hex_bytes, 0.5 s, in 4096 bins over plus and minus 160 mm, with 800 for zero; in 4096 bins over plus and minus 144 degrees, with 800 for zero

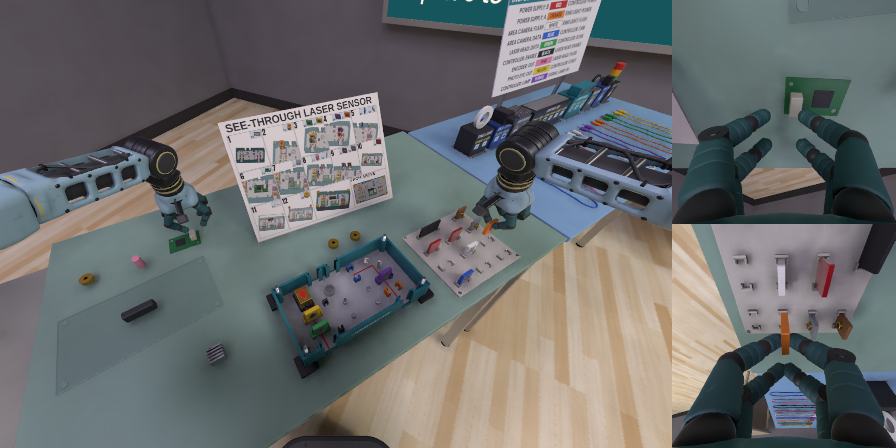R 382 444 431, 29 94 18, -50 0 86, 2, tips 19 -8 131, 19 11 131, -19 6 130, -19 -5 130. L -379 503 480, -10 98 18, -87 0 -49, 28, tips 18 22 131, 19 -22 131, -19 -21 131, -19 22 131. Base. Head 0 47. Camera 548, 0 73 68, 100 0 0

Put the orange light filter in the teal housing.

D3683754E7FD8067FFFFF800800800800800800800800800800800800800800800800800800C0C800800800800800800800800800800800800800800800800800
